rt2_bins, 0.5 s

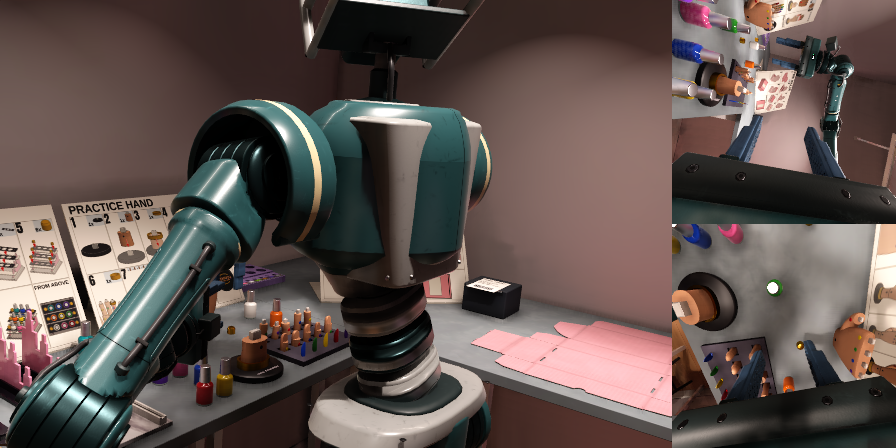R 500 -183 138, 0 0 -100, 99 11 0, 52. L 291 43 183, 38 -93 0, 0 0 100, 56. Base. Camera -479 772 527, 58 -79 -18, -79 -60 7

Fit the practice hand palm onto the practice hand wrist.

0 192 105 127 128 128 133 135 128 128 128 128 128 128 125 128 128 128
